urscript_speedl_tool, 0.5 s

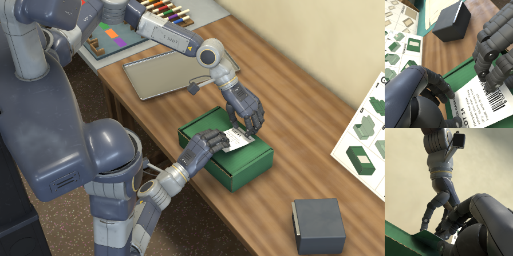R 33 1151 1103, 71 37 60, 28 -93 24, 18, tips 15 30 124, 21 63 126, 5 63 126, -13 63 121, -27 66 109. L 103 1156 1156, 7 100 4, -71 2 70, 30, tips 15 -24 124, 21 -69 125, 4 -69 125, -12 -70 121, -27 -72 109. Base. Camera 1259, -2 70 71, 100 3 0

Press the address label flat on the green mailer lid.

speedl(in_tool([-0.002, -0.003, 0.000, 0.00, 0.00, 0.00]), a=5) # right
rq_move(206) # right
set_thumb([0.000, 0.000, 0.000]) # right
set_index([0.000, 0.000, 0.000]) # right
set_middle([0.000, 0.000, 0.000]) # right
set_ring([0.000, 0.000, 0.000]) # right
set_little([0.000, 0.000, 0.000]) # right
speedl(in_tool([0.031, 0.001, 0.008, 0.02, 0.07, 0.00]), a=5) # left
rq_move(176) # left
set_thumb([0.000, 0.000, 0.000]) # left
set_index([0.000, 0.000, 0.000]) # left
set_middle([0.000, 0.000, 0.000]) # left
set_ring([0.000, 0.000, 0.000]) # left
set_little([0.000, 0.000, 0.000]) # left
set_base([0.000, 0.000, 0.000])
